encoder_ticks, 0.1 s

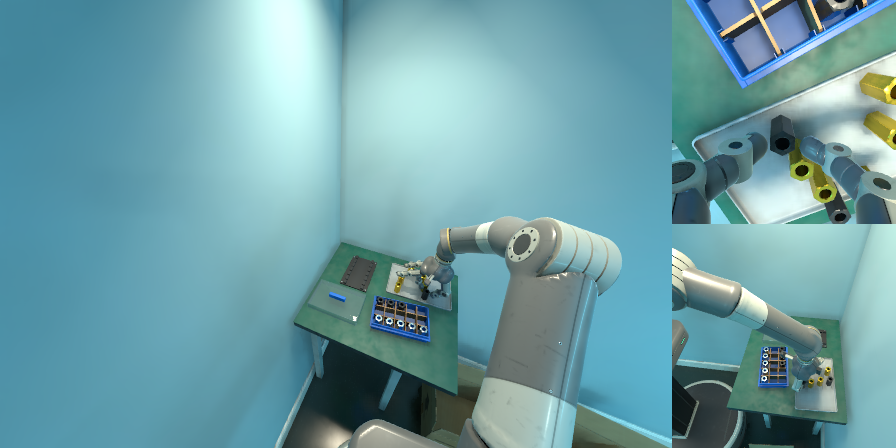R joints 14 46 18 91 -28 52 -65, 670 7 864, 3 5 -100, 48 88 5, 29, tips 0 -28 176, 30 122 159, 0 25 178, -30 125 157. Torso joints 755. Base. Camera 22 184 1637, 75 25 -62, 32 -95 0
2203,2567,2256,3084,1725,2635,1305,29,0,-28,176,30,122,159,0,25,178,-30,125,157,755,0,0,2048

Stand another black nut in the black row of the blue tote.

2202,2572,2255,3085,1725,2627,1309,29,0,-27,176,30,125,156,0,25,178,-30,124,157,755,0,0,2048
